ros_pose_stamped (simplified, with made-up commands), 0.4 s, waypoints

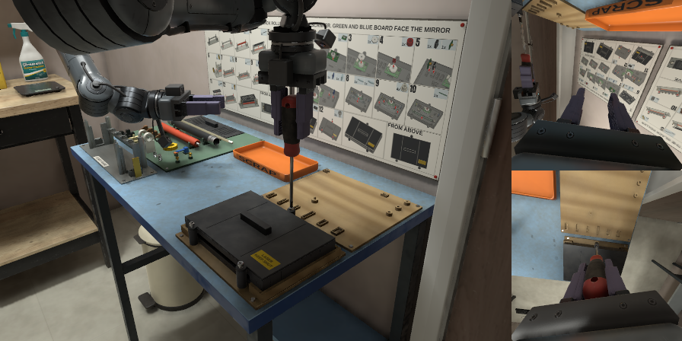R 268 -244 186, 0 0 -100, 31 -95 0, 32. L 317 54 162, 70 -71 0, 71 70 0, 44. Base. Camera -147 -679 385, 56 72 -41, 78 -62 -3
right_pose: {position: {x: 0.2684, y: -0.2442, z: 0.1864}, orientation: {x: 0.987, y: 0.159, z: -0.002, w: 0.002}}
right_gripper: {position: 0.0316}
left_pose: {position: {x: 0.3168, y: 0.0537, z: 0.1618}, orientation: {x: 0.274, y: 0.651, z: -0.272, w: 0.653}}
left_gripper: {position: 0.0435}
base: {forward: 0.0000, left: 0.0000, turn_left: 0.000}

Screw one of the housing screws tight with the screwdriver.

right_pose: {position: {x: 0.2682, y: -0.2424, z: 0.1917}, orientation: {x: 0.896, y: 0.444, z: 0.002, w: 0.001}}
right_gripper: {position: 0.0001}
left_pose: {position: {x: 0.3169, y: 0.0536, z: 0.1620}, orientation: {x: 0.274, y: 0.651, z: -0.272, w: 0.653}}
